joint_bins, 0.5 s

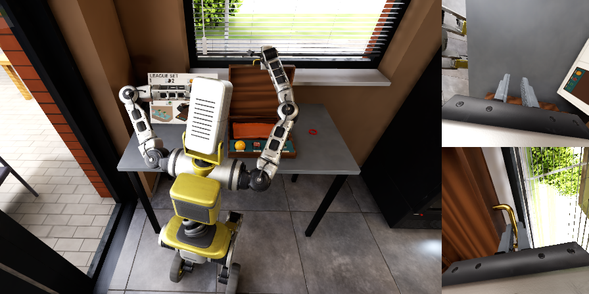R joints 127 16 -97 45 -85 57 -70, 687 -119 372, 86 22 -45, 44 11 89, 9. L joints 141 39 -110 116 -49 87 -6, 323 129 132, 0 0 -100, 97 25 0, 24. Torso joints 221. Base. Camera -515 -230 860, 69 20 -69, 28 -96 -1

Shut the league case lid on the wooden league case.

155 159 121 183 142 163 149 0 128 128 128 128 128 127 128 56 129 128 128 128
